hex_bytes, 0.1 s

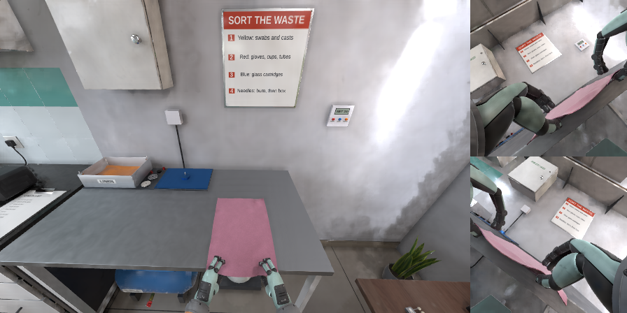R 90 583 265, -28 61 74, -1 -78 63, 18, tips 13 24 104, 18 54 106, 3 55 105. L -46 582 269, 32 61 72, -5 77 -63, 23, tips 13 -21 104, 18 -57 105, 3 -57 105. Base. Head 1 27. Camera 599, 0 49 87, 100 0 0

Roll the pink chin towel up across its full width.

800800800800800800CEA80181B7FF7FF7E37FE800800800800800800800800800C5F7FF82E80D8007D680D8037F880D800800800800800
